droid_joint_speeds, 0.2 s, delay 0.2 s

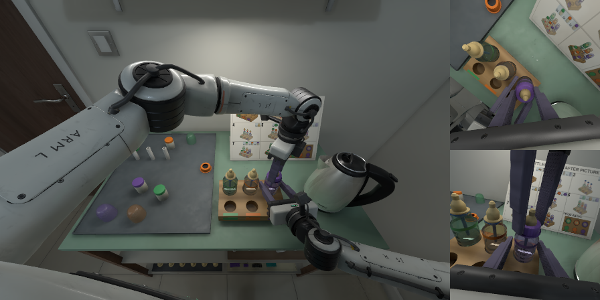R joints 49 47 -95 122 -21 -60 -90, 496 -87 72, 85 31 -42, 34 -94 0, 63. L joints 100 -10 -109 57 -70 78 127, 497 -88 136, 0 0 -100, 89 -45 0, 45. Torso joints 384. Base. Head 12 44. Camera 150 17 557, 70 15 -69, 21 -98 0

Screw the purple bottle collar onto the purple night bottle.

[0.00, 0.00, 0.00, 0.00, 0.00, 0.00, 0.00, 0.62, 0.00, 0.00, 0.00, 0.00, 0.00, 0.00, 0.00, 0.69, 0.000, 0.000, 0.000, 0.00, 0.00, 0.00]
